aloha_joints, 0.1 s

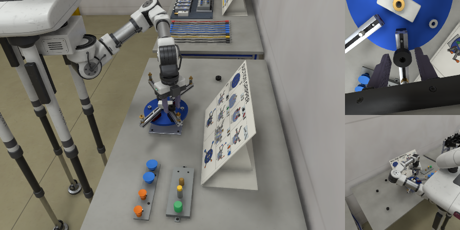R joints -36 114 84 118 66 84 -26, 604 -192 145, 1 0 -100, 84 54 0, 42. Torso joints 612. Base. Camera 661 -1060 820, -5 77 -63, 100 2 -5
[-0.621, 1.988, 1.460, 2.068, 1.159, 1.462, -0.454, 0.38, 0.612, 0.000, 0.000, 0.000]

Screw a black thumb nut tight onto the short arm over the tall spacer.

[-0.621, 1.988, 1.460, 2.068, 1.159, 1.462, -0.453, 0.32, 0.612, 0.000, 0.000, 0.000]
